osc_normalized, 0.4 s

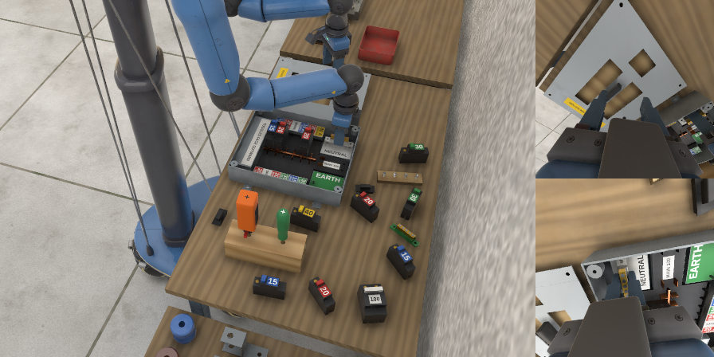R 439 -114 43, 0 0 -100, -34 -94 0, 15. L 435 117 123, 0 0 -100, 29 -96 0, 60. Base. Camera 189 -1118 1102, 2 63 -78, 100 -4 0

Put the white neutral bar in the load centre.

[-0.001, 0.001, -0.077, -0.007, 0.000, 0.000, 1.00, 0.000, 0.000, 0.000, 0.000, 0.000, 0.000, -0.28, 0.000, 0.000, 0.000]
